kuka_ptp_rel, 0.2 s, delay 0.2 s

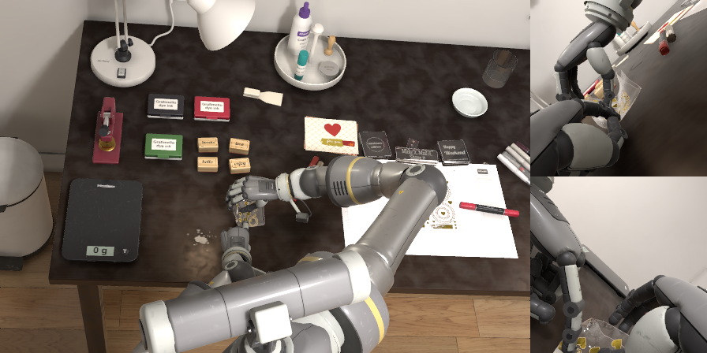R joints 87 85 -106 94 18 33 46, 555 -374 790, 35 35 -87, 61 62 49, 24, tips 12 21 104, 18 58 105, 3 58 105, -10 58 102, -23 60 92. L joints 64 -11 -89 81 -7 -54 59, 495 -323 749, 24 -25 -94, -65 67 -35, 0, tips 27 -65 80, 25 -92 102, 5 -33 54, -8 -32 50, -18 -32 46. Torso joints 167. Camera -20 426 2360, 31 -48 -82, -72 -68 12

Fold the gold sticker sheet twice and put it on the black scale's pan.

R: PTP_REL {A1 0.99, A2 -0.33, A3 -0.35, A4 0.54, A5 -3.50, A6 -2.22, A7 3.23}
R: GRIP(31.6)
R: SET_thumb({thumb_x -0.1, thumb_y -1.8, thumb_z 0.0})
R: SET_index({index_x 0.0, index_y 1.6, index_z 0.0})
R: SET_middle({middle_x 0.0, middle_y 1.6, middle_z 0.0})
R: SET_ring({ring_x 0.0, ring_y 1.6, ring_z 0.0})
R: SET_little({little_x 0.0, little_y 1.5, little_z 0.0})
